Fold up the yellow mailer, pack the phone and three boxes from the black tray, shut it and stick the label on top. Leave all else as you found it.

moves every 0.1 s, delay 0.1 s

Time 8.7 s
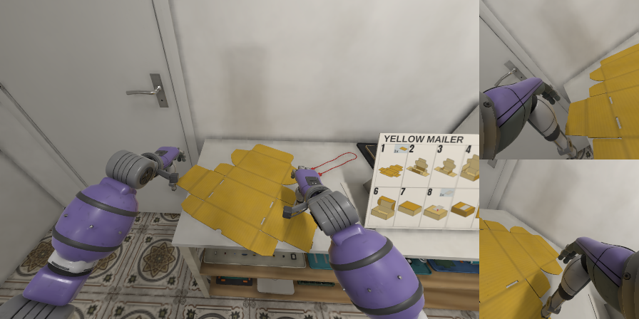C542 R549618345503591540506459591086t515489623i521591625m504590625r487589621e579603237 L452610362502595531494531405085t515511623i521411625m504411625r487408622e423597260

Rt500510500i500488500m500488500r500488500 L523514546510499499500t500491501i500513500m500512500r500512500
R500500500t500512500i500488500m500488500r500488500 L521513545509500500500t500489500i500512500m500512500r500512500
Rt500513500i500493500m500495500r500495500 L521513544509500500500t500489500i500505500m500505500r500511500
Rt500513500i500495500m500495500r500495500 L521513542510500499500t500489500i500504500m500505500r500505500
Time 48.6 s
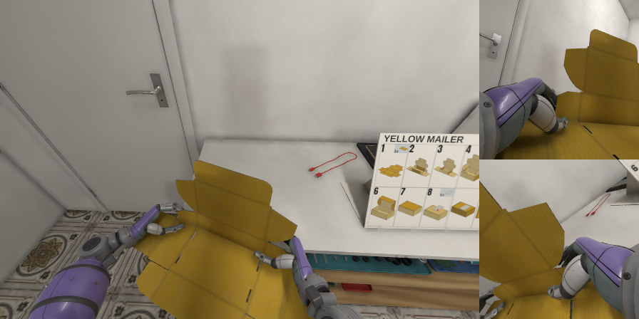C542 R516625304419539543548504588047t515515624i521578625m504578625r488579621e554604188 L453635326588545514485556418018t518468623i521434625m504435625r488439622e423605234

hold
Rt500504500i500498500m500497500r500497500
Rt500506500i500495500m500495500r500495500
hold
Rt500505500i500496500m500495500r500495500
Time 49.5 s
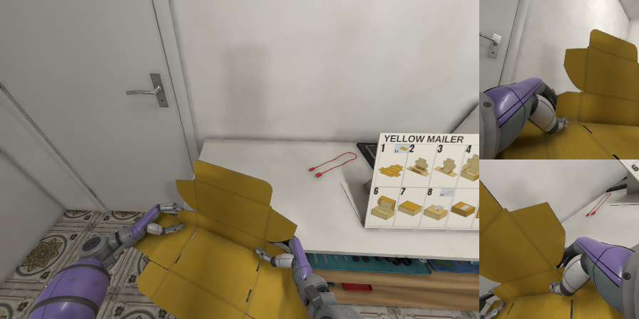C542 R517625304418539543548505588029t515525624i521570625m504568625r488569621e554604188 L453634326588545514485556418018t518467623i521434625m504435625r488439622e423605234

Rt500504500m500495500r500496500
Rt500505500i500496500m500495500r500496500
Rt500505500i500496500m500495500r500496500
Rt500505500m500495500r500496500
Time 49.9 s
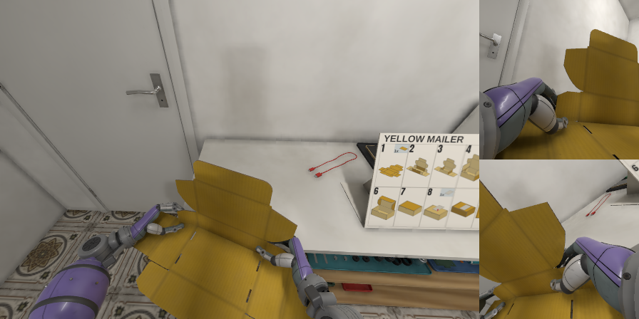C542 R517625304418539543548505588019t515529625i521565625m504562625r488565621e554604188 L453634326588545514485556418018t518467623i521434625m504435625r488439622e423605234

Rt500505500i500496500m500495500r500496500
Rt499505500i500496500m500495500r500496500
Rt499505500i500496500m500495500r500496500
Rt500505500i500496500m500495500r500496500
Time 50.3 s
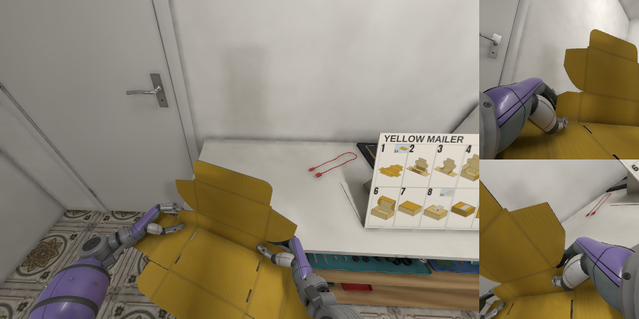C542 R517625304418539543548505588007t515536625i521560625m504555626r488559621e554604188 L453634326588545514485556418018t518467623i521434625m504435625r488439622e423605234

Rt500505500i500496500m500495500r500496500
Rt500500499i500496501r500496500
Rt500499499i500496500m500499499r500495500
Ri500494500r500495500
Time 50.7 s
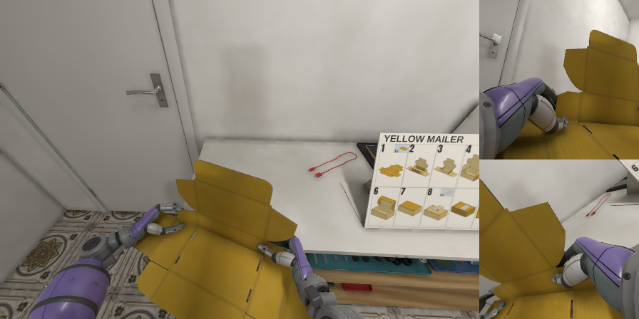C542 R517625304419539543548504588002t515537625i521556626m503552626r488555621e554604188 L453634326588545514485556418018t518468623i521434625m504435625r488439622e423605234

Rt501511497i500495498m501496498r500493500
Rt503527490i499488494m501491496
Rt505540479i498481489m501487494r501494497
Rt506541475i498478487m501486492r501492496
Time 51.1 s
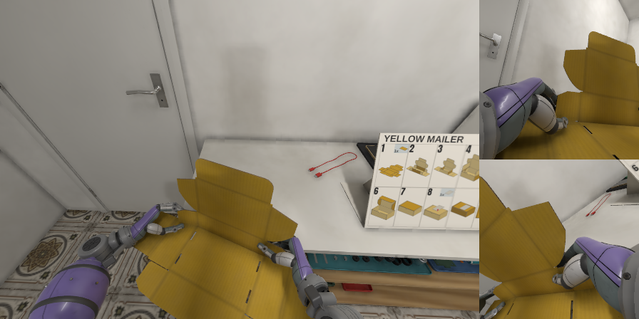C542 R517625304419539543548504588000t515540624i521553625m503551625r487550622e554604188 L453634326588545514485556418019t518468623i521434625m504435625r488439622e423605234

Rt506540476i498477487m502485492
hold
hold
R499500500500500500500r502493497
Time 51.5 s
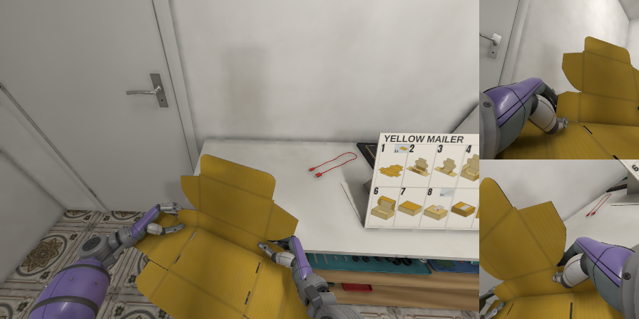C542 R517625304418539543548504588000t516541624i521553625m505551625r487549621e555604188 L453634326588545514485556418019t518468623i521433625m504435625r488439622e423605234

hold
R500500503501499500500
R502499509502496499500e520502512
R504497513503494498500e529503519
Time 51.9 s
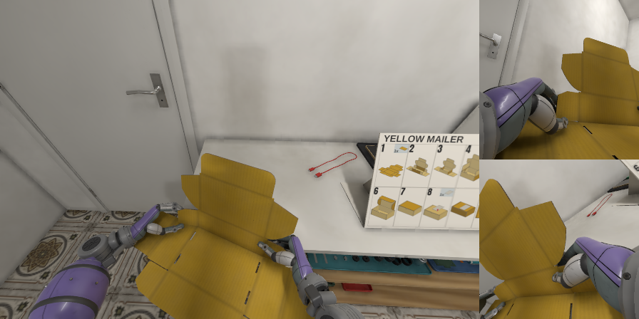C542 R517625306418539541545502589000t516541624i521553625m505550625r488548621e559605191 L453635326588545514485556418019t518468623i521433625m504435625r488439622e423605234

R504496515504494499500e529502521
R503497514504494499500e529501522
R503498514504494499500e530499524
R503499515504494499500e530497526
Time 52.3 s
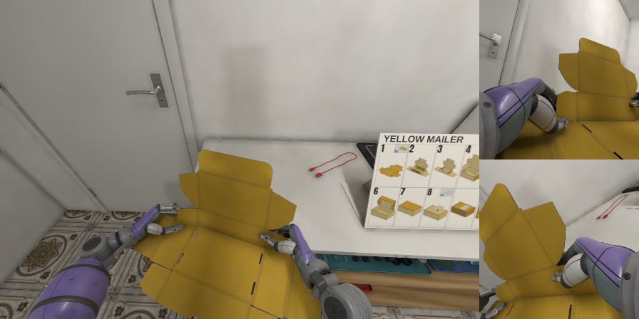C542 R518624312415539535536496593000t517541624i521553625m505550625r488546621e572605201 L453634326588545514485556418019t518468623i521434625m504435625r488439622e423605234

R503500516504494499500t503539476r501496498e529495528
R502500516503493499500e529493530
R502500516501493500500
R501499516500494500500
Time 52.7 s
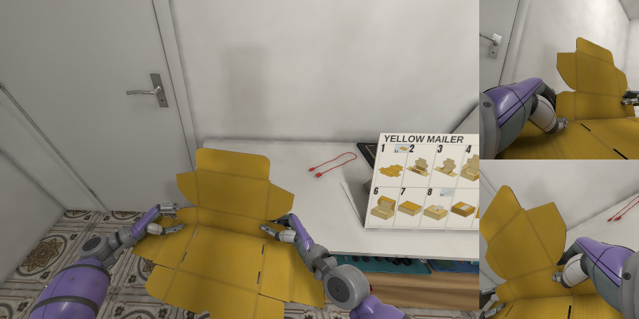C542 R519624318412538528527492596000t517541624i521554625m505550625r488546621e584602214 L453635326588545514485556418019t518468623i521434625m504435625r488439622e423605234

R501500516500494500500
R500500515500493500500
R501501515500493500500
R501503515500494500500
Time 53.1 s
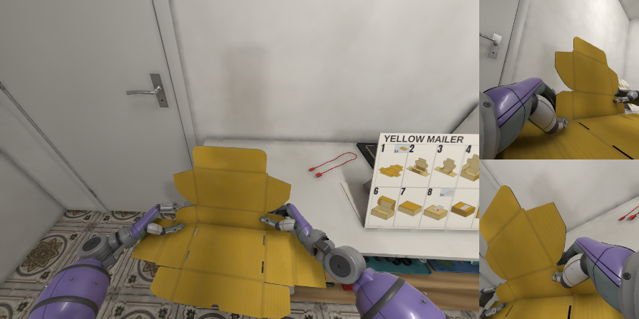C542 R519624324410538519517492598000t517541624i521554625m505550625r488546621e595594229 L453634326588545515485556418019t518468623i521434625m504435625r488439622e423605234

R501504516500494500500
R500502513500495501500
R499501507e493504505
Re501498504
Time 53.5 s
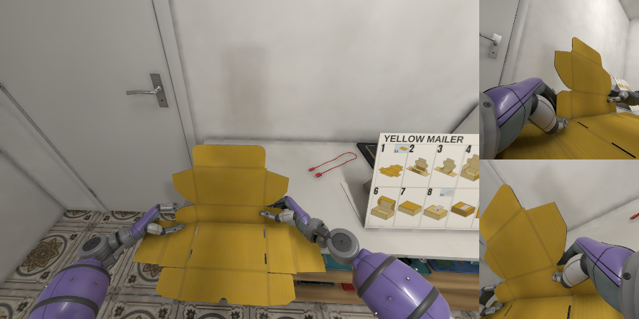C542 R519625329408538513510492599000t517541624i521554625m505550625r488546621e593595235 L453635326588545515485556418019t518468623i521433625m504435625r488439622e423605234

R500500500500500499500t501539477m500486492
hold
hold
L499496500
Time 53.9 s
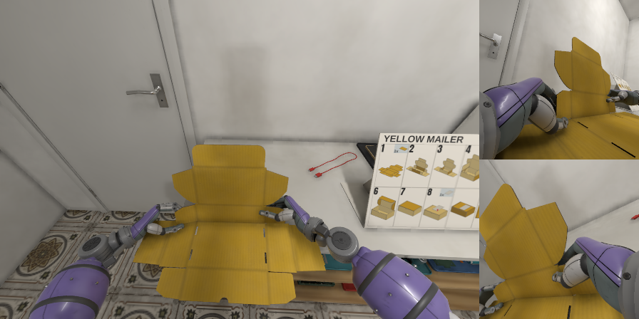C542 R519625329409539512510492599000t516541624i521554625m504549625r488546621e594594235 L453635326588545515485556418019t518468623i521433625m504435625r488439622e423605234

L498491500
R503500502 L497488500500500500500
R506500503 L496489499
R510500505 L494492499t500506501i500495501m500495501r500490500
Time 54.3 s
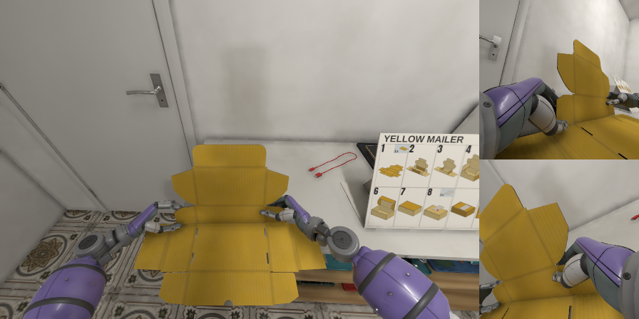C542 R520625330409539512510492599000t516541624i521554625m504550625r488546621e594594235 L453631326588545514485555418023t515472624i521434625m504435625r488439622e422604233

R514500507 L492493500i500494501
R515501507 L492494501i499494500e492496500
R514501507 L493494500500500501500m500498500
R514500506 L497492496500502504500i500500499
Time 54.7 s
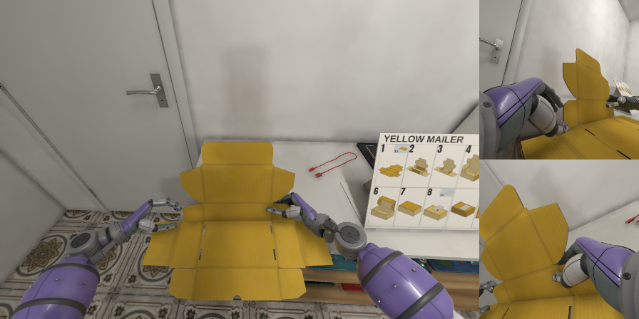C542 R526625333409538512510492599000t517542623i521554625m504550625r488546621e593595235 L449628326588546514484555418034t515477625i521427625m504430626r488429622e418603232

R514500506 L500488493501504507500i500502500
R515500506t500538477 L502485490502505510500
R514500506 L502484488502505512500
R508499504 L502484487502506513500
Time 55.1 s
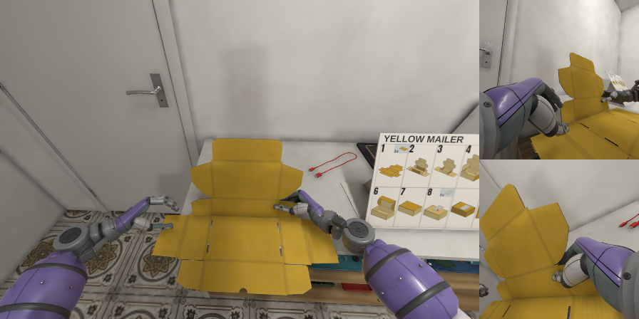C542 R532625335409539512510492599000t516542623i521555625m504550625r488546621e593595236 L449622321581558510471554421034t515478625i521429625m504429626r488429622e412600228

R502500501 L502484487501506512500
R500500500 L503484487501506512500
L503484487502506512500
L503483488502506512500
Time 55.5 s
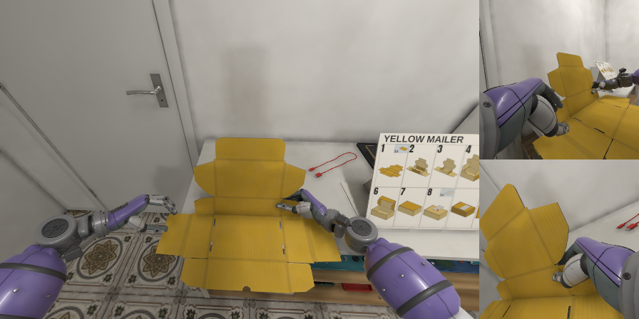C542 R533625336409539513510492599000t516542623i521554625m504550625r488546621e593595236 L450616316569572505455548425034t515478625i521429625m504429626r488429622e404594224

L503485490501505511500
L502491494501504507500
L501497498
hold
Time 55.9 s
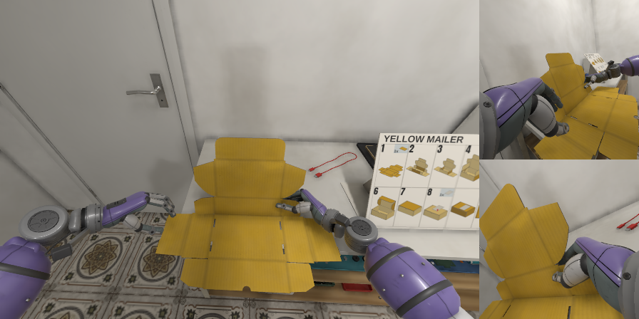C542 R533625336409539513510492599000t516542623i521554625m504550625r488546621e593595236 L450612313561579502446544428034t515478625i521429625m504429626r488429622e399590224

Rt499538477m502486491
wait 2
L500499499
R500500499
hold
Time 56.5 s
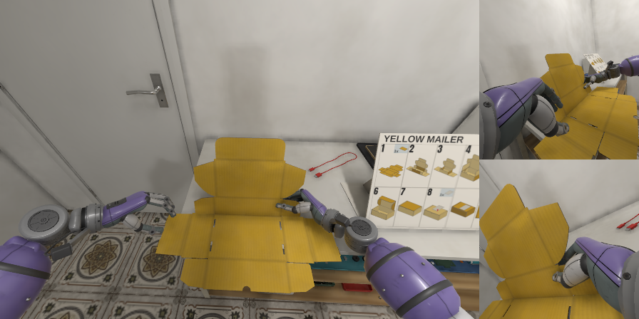C542 R533625336409539513510492599000t516542623i520555625m503549625r488546621e593595236 L451612312562579502446544428034t515478625i521429625m504429626r488429622e399590223

hold
hold
Rt498521491i499487495m502493496r500498499 L500502506494495496500t500505500i500495500m500495500r500495500
Rt499500500i500499500m500499500r500499500 L501503511490492493500t500507500i500493500m500493500r500492500
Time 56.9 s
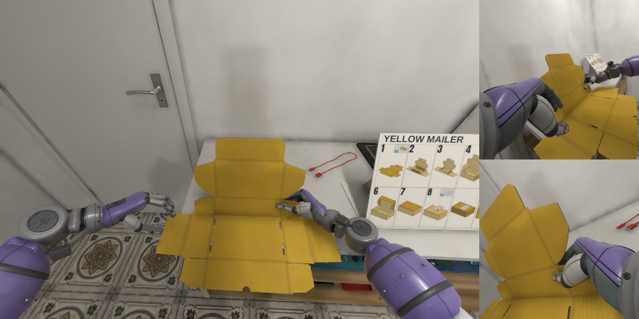C542 R533625335409539513510492599000t516541624i520555625m503550625r488546621e593595236 L451612313563577501449543425035t515478625i521428625m504428626r488428622e399590224

Rt500499500i500501500m500501500r500501500e506495503 L501503509492494495500
Rt500499500i501501500m499501500r500502500e511490506
Rt500499499i500502499m500502499r500503500e512489507 Lr500499500
R502499500t500498499i500502499m500503499r500503500e510491506 L500500500500499500500
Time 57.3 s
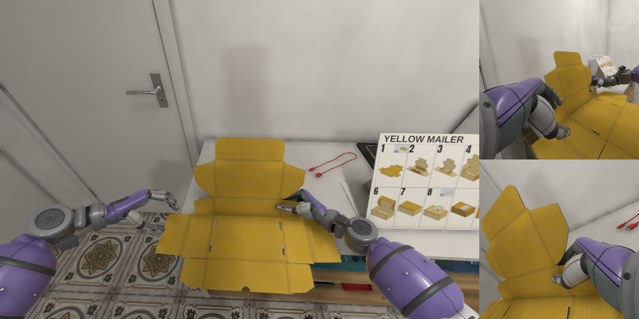C542 R533625335409539513510492599001t516539624i520557626m502552625r488548621e597592237 L451612316567575499455540420047t515484625i521422625m504422626r488421622e400590225

R508498499t499491500i500509499m500513499r500512501 L500502506495496497500
R517497497t499485501i500514500m500517500r500515500 L500503511489492493500
R528497494t499482501i501517501m501518501r500519501 L501504514487490491500
R538495493t500482501i500517501m501518501r500518500 L501504515487489491500
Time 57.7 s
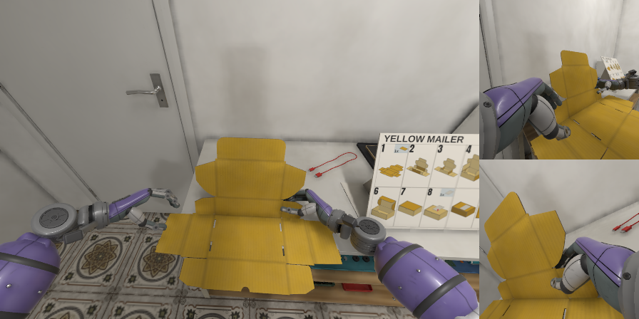C542 R540624334409539513510492599030t515525624i521571625m503568625r488563621e600589235 L451613319573568497466532411048t515485625i521422625m504422626r488421622e400591227

R540495493m501513500r500518500 L501505515487489492500
R537495494t500493500i500505500 L500505515487489492500
R530494490502500495500 L500504514487490491500
R521494484505500489500 L500504514487490491500
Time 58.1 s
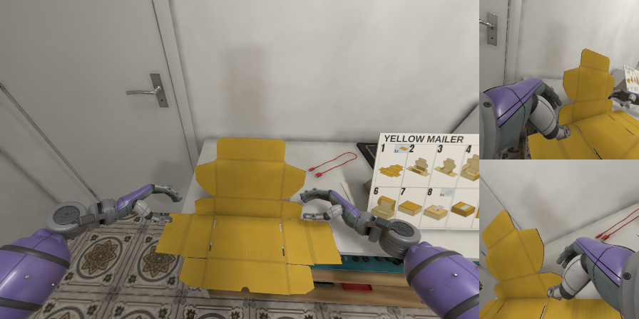C542 R555622331410541513510490599053t515513625i521581626m504581625r488581622e605586230 L452615326582557497484517403048t515485625i521422625m504422626r488421622e402592231

R509493477509500482500e521478476 L500504514487489492500
R500493471511500477500e524471473 L500505514487489492500
R495494468512500475500e525465476 L501505514488490492500
R493494467513500475500e527455485 L501505514488490492500
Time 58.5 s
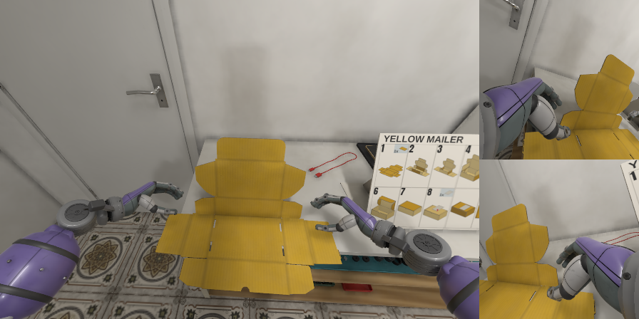C542 R558620320427565522505473596053t515513625i521581626m504581625r488581621e615574219 L452617332589546500501498400048t515485625i521422625m504422626r488421622e403593234

R491493467513499476500e527445500 L501504514487489492500
R490494467513501476500e520450507 L502505512487489492500
R482497467513505478500 L506505510490492493500e500499505
R471502465513509481500 L512506506493494495500e502501505
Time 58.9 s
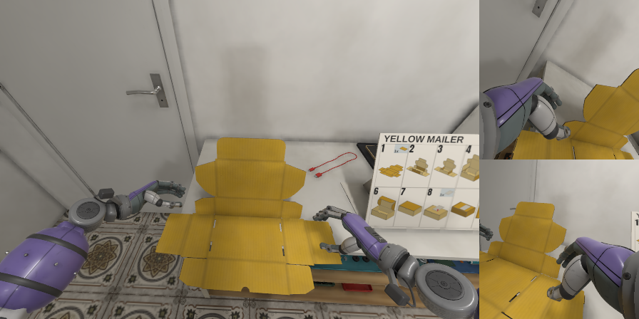C542 R555618307451579536495456590053t515513625i521581626m504581625r488581621e623557220 L453618337593536505513481403048t515485625i521422625m504422626r488421622e403593236

R462505465514512483500 L518508503496496497500
R457507466515514484500 L524509501
R453507467515514485500 L527508499
R450507468515513486500 L527507499
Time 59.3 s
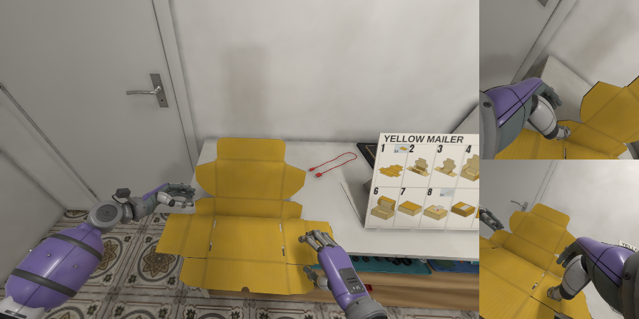C542 R536620291483577562497437578053t515513625i521581626m504581625r488581621e612578213 L463621339594533508516476404048t515485625i521422625m504422626r488421622e407596238

R451509473514509490500 L524506498
R452512479512504495500 L522504499
R449515483510500498500 L522502499
R448517485510498500500 L522501500
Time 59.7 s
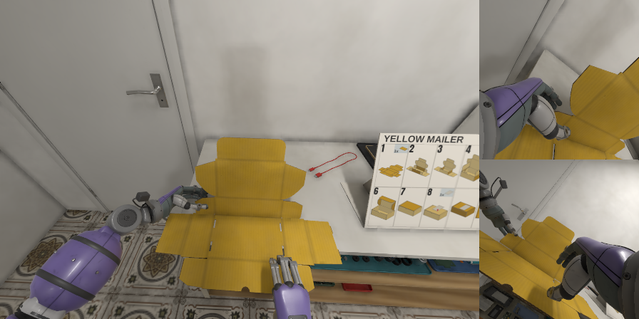C542 R515625281497565576497424565053t515513625i521581626m504581625r488581621e588598205 L474623338594533508516476404048t515485625i521422625m504422626r488421622e411598239

R449517486509497501500e458522502 L521502499
R449517486509496501500 L521502499
R459520492510497501500 L512501499
R470524499509498501500 L504500500
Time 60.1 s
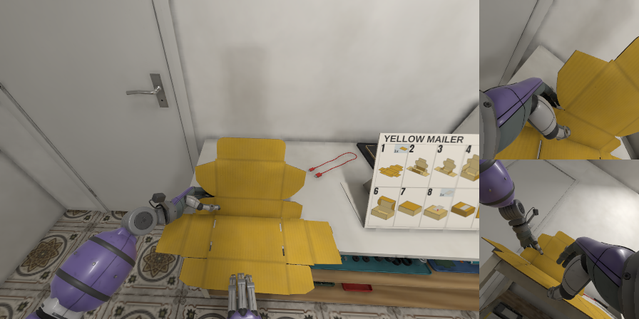C542 R495632276493552585496415552053t515513625i521581626m504581625r488581621e570606206 L481624338594533508516476404048t515485625i521422625m504422626r488421622e415600240

R482520509506499501500
R494513517503499500500
R501507523
R502504523
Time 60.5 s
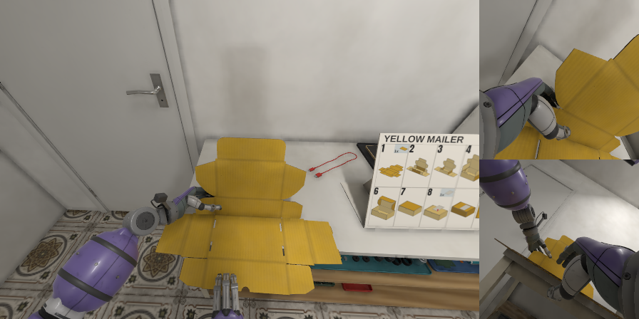C542 R490638283492546588495411546053t515513625i521581626m504581625r488581621e563609211 L482624338594533508516476404048t515485625i521422625m504422626r488421622e415600240

R501502515
hold
hold
hold
Rt500506500i500495500m500495501r500495500 Lt500494500i500505500m500506500r500505500
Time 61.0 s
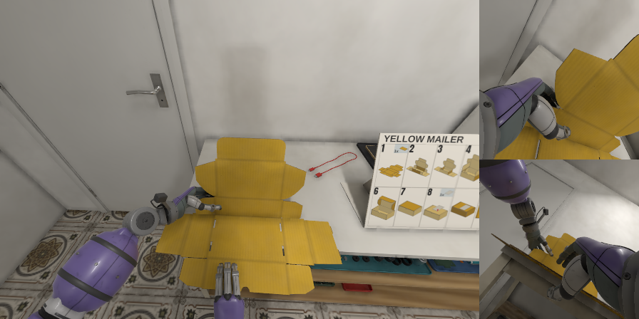C542 R490639286491547588495412546053t515513625i521581626m504581625r488581621e563609213 L482624338594533508516476404048t515485625i521422625m504422626r488421622e415600240

hold
Ri500495500m500495500r500495500 Lt500494500i500505500m500506500r500505500
Rt500505500i500494500m500494500r500495500 Lt500494500i500505500m500506500r500505500
Ri500494500m500494500r500495500 Li500505500m500506500r500505500
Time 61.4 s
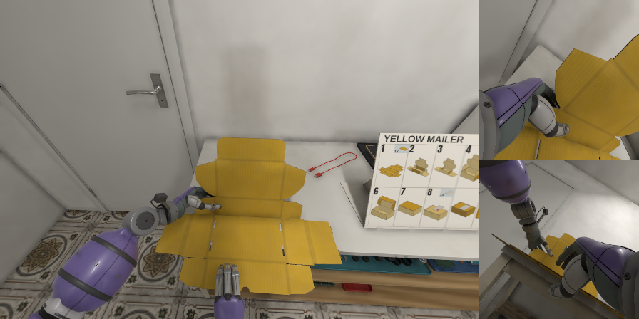C542 R490639286491547588495412547041t515519625i521575626m504575626r488575622e563609213 L482624338594533508516476404034t515478625i521428625m504429626r488427622e415600240

Rt500504500i500494500m500494500r500495500 Lt500495500i500505500m500506500r500505500
Rt500505500i500494500m500494500r500495500 Lt500494500i500505500m500506500r500505500
Rt500505500i500494500m500494500r500495500 Lt500494500i500505500m500506500r500505500
Rt500505500i500493500m500494500r500495500 Lt500494500i500505500m500506500r500505500
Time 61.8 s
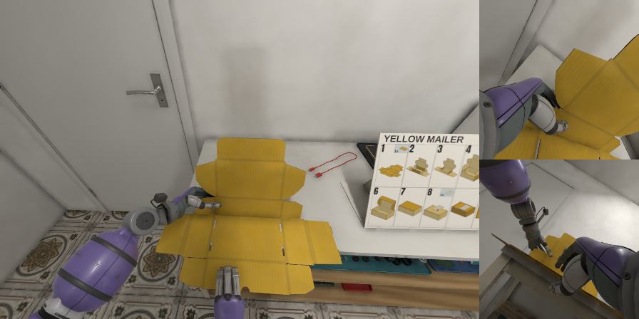C542 R490639286491547588495412547028t515524625i521567626m504567626r488569622e563609213 L482624338594533508516476404020t515471625i521435625m504437626r488434622e415600240

Rt500505500i500493500m500494500r500495500 Lt500494500i500505500m500506500r500505500
Rt500505500i500493500m500494500r500495500 Lt500494500i500505500m500506500r500505500
Rt499505500i500493500m500494500r500495500 Lt500494500i500505500m500506500r500505500
Rt499505500i500493500m500494500r500495500 Lt500494500i500506500m500506500r500505500
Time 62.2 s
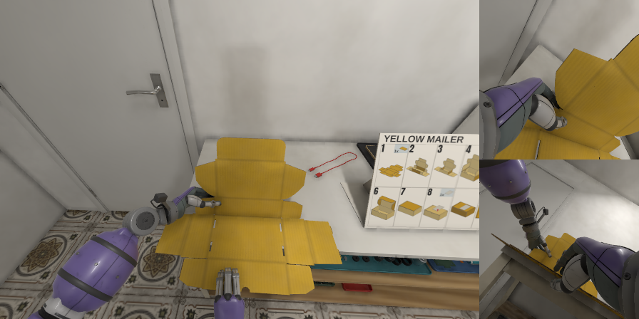C542 R490639286491547588495412547014t515530625i521559626m504560626r488563622e563609213 L482624338594533508516476404007t515464625i521441626m504444626r488440622e415600240

Rt500506499i500493499m500494499r500495500 Lt500494499i500506500m500505499r500505500
Rt500506499i500498499m500494499r500495500 Li500506500m500501499r500505500
Rt501508498i500493498m500497499r500493500 Lt500490497i500504498m500504498r500507500
Rt502523491i499484493m501493496r500491500 Lt502474489i499512494m501509495r500508500
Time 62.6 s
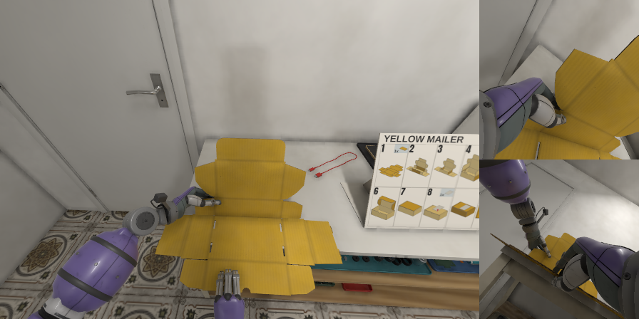C542 R490638286491546588495411546006t515535624i521556626m503556626r488556622e563609213 L482624338594533508516476404000t515461625i521446626m504446626r487446622e415600240

Rt505536481i498475488m501488493 Lt505461478i499520489m501514493r501506497
R500501500t505537479i497472485m501485492r501493497 Lt506457474i499523488m501515492r502509496
Rr501491495 Lt506459475r502510495
Li499524487r501508496
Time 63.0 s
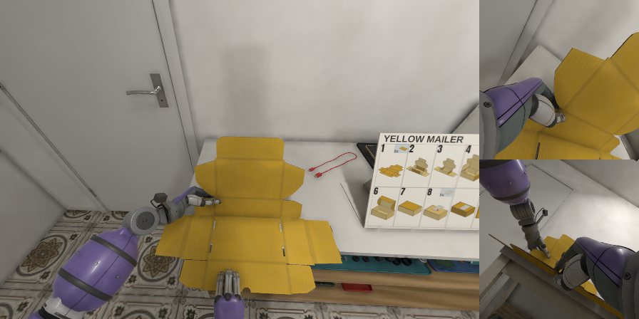C542 R490638287492545589495411545000t515540623i521553625m501555625r487552622e563609213 L482624338594533508516476404000t516458624i520446625m505447626r488447623e415600240

Rr501493496 Lr501508496
Rr502493497
L500501497502501501500
L500500493509502501500
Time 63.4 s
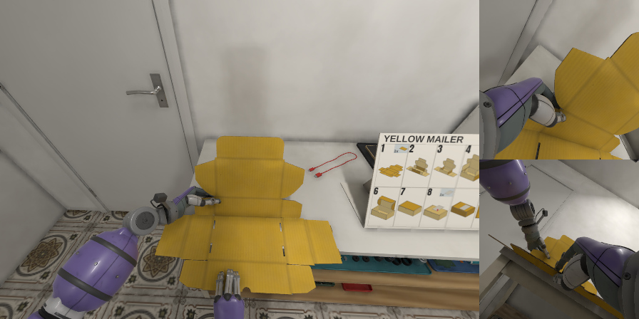C542 R490638287491545589495411545000t515540623i521553625m501554625r488552622e563609213 L481624338594533508516478404000t516458624i521446625m506447626r488447622e415600240

L500500489514503502500
Rt505534481m504486492 L501501488516503502500
L501502488517504503500
L501502489517505504500
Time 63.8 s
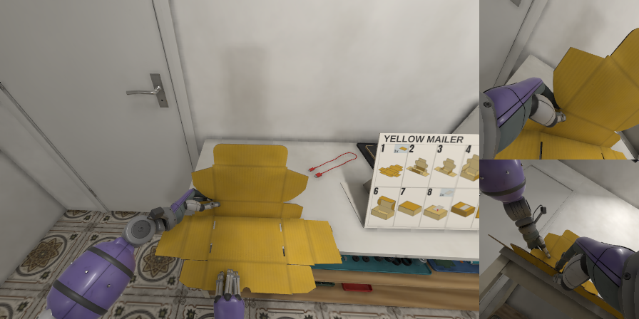C542 R490637287491545589495411545000t515540623i521553625m501554625r488552622e563609213 L481623334593534511511501401000t516458624i521446625m506447626r488447623e415601234

L500503489516505504500t504461476m499516491r501509495
L500504489515504504500
L500505489514504505500
L500505489513505505500
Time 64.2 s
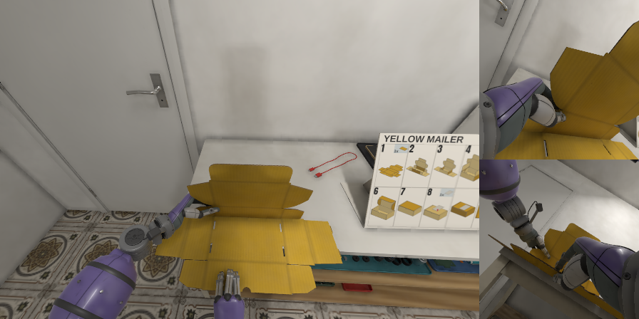C542 R490637287491545589495411544000t515540623i521553625m501554625r488552622e563609213 L481624330592537514504525403000t516458624i521447625m505447626r487447622e422605229

Rt504533481r501492496 L500507489512505505500
L500508490512505505500i498522488r502510495
L500510490512505505500
L500511490513505505500
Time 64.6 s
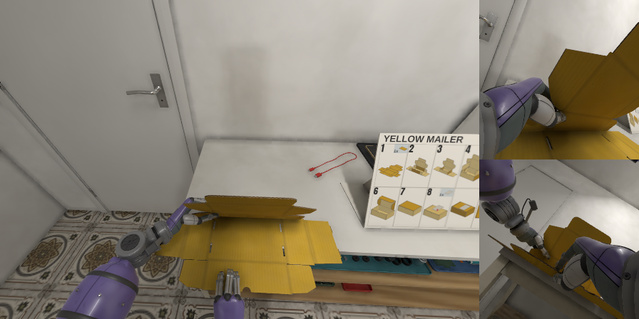C542 R490637287491545589495411544000t515540622i521553625m501554625r487552622e563609214 L481625326591539514496541409000t516458624i521447625m505447626r487447622e426606227

Rm504485491 L500512491512505506500
L501512493512505506500
L500513494511505506500
Rt503533482m500487494 L500514494510505506500i498520489
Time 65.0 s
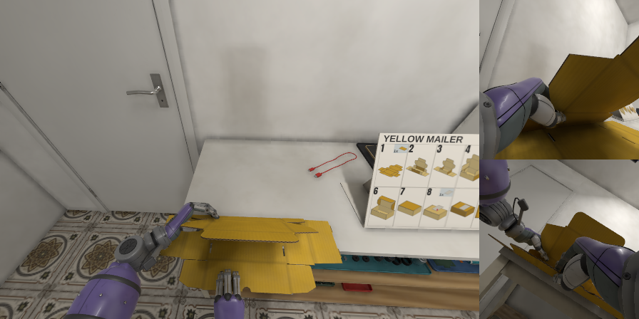C542 R490637287492545589495411544000t515540622i522553625m505554624r487552622e563609214 L481628323589542515485560421000t516459624i521448624m505447626r487446622e431608227

L500514495508504506500
L500515496506504507500
L501518495505505508500t505459474i497522489m500515492r501508496
Rm503486492r502491495 L501521494504505508500
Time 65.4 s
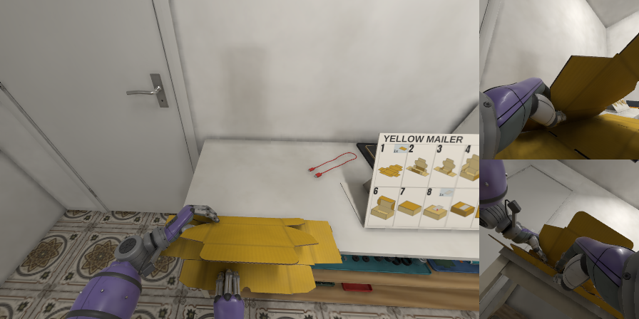C542 R490637287491545589495411544000t515540623i521553625m502554625r487552622e563609214 L481629321588545516477568430000t517457624i522445625m505445626r487446622e431608229

L501522494502504507500
Ri497473485m501487493
Rt503533482m496489494r501492496
hold
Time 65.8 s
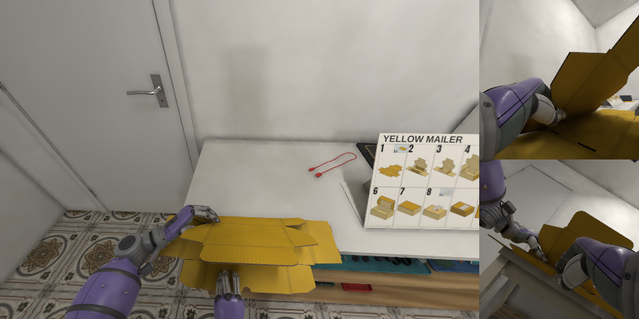C542 R490637287491545589495411544000t515540623i522553625m508554625r488552621e563609214 L480630321587548515472572436000t519454623i523441626m507442627r487445623e431608231

hold
Rm499487493
hold
hold
L502516496494498501500
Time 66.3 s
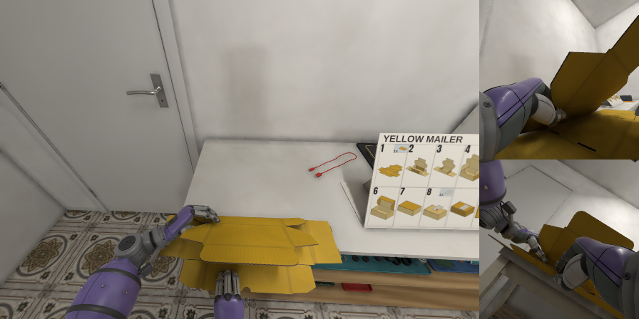C542 R490637287491545589495411544000t515540623i521553625m504554624r488552621e563609214 L480630321587548516472572436000t519454623i523441626m507442627r487445623e431608231

L501513497491495499500
L500509498489494498500
L499507499490495497500
L499507499493496498500
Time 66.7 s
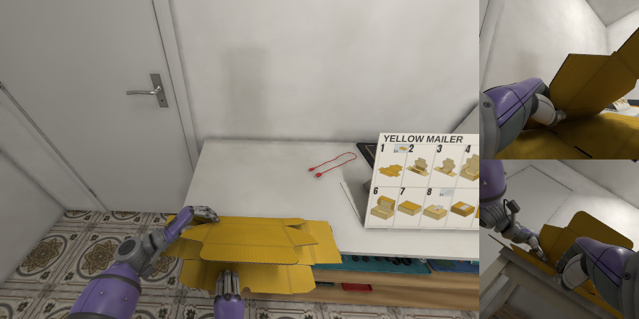C542 R490637287491545589495411544000t515540623i521553625m504554624r488552621e563609214 L480629321588545517480567428000t518455623i522443626m507443627r487444623e432608228

Rt505532483r501491495
hold
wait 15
Rm501488494
hold
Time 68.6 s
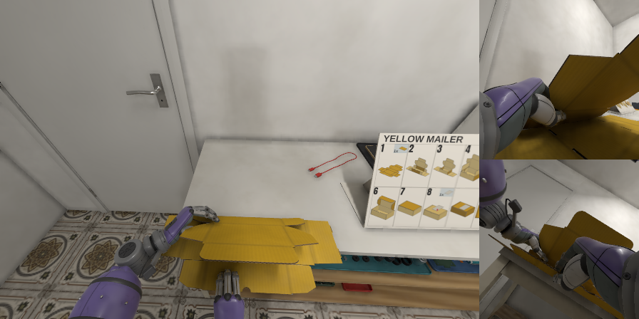C542 R490637287491545589495411545000t515540623i521553625m504554624r489552621e563609214 L480629321588544518483566426000t518456623i522444626m507443627r487443623e432608226

hold
L499508499497500501500
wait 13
Rt504531484m498488494r501491495
hold
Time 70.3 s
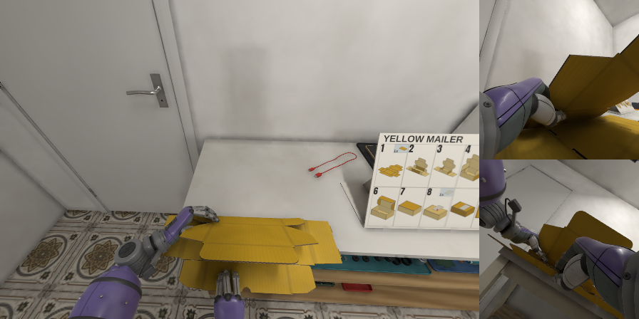C542 R490637287491545589495411544000t516539623i522553625m507554625r489552621e563609214 L480629321588544518483565426000t518456623i522444626m507443627r486443623e432608226

hold
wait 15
Rt506531484i497472484r500491495
hold
hold
